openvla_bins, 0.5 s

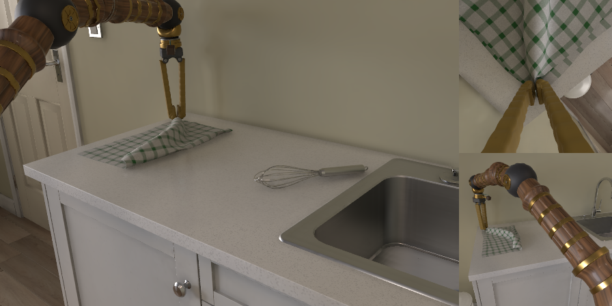R -177 -134 1661, 5 94 34, -97 13 -22, 2. Camera 1377, -5 -94 -34

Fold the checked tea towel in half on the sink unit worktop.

128 130 129 128 128 128 40
